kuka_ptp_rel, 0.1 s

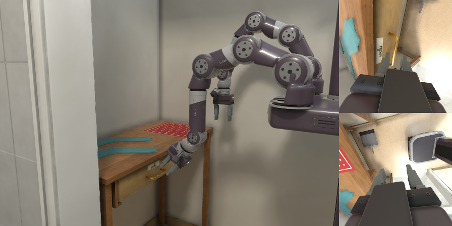R joints -2 30 23 103 -1 25 93, 428 -174 926, -1 0 -100, -100 0 1, 59. L joints -1 65 33 82 -1 -41 -89, 539 180 750, 65 -2 -76, -76 0 -65, 32. Torso joints 755. Base. Camera -79 1127 1203, 53 -83 -18, -84 -54 0

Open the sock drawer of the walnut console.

L: PTP_REL {A1 0.34, A2 2.47, A3 -1.28, A4 -2.92, A5 -0.37, A6 1.71, A7 0.05}
L: GRIP(27.9)
